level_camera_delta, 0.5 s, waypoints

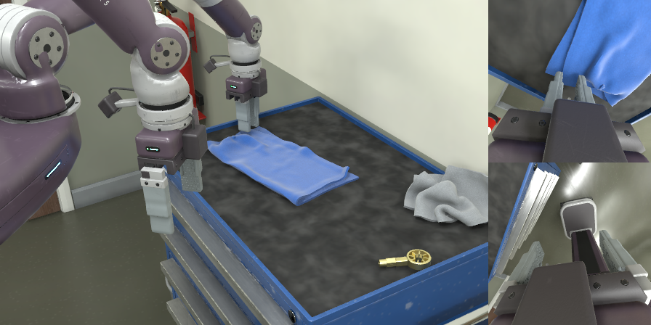R -120 483 754, 0 100 0, -30 0 -95, 94. L -32 676 1376, -1 100 -2, -57 -2 -82, 23. Camera 708, -3 49 87, 100 6 0

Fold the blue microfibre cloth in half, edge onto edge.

R500500500500500500500 L500512496499501501500
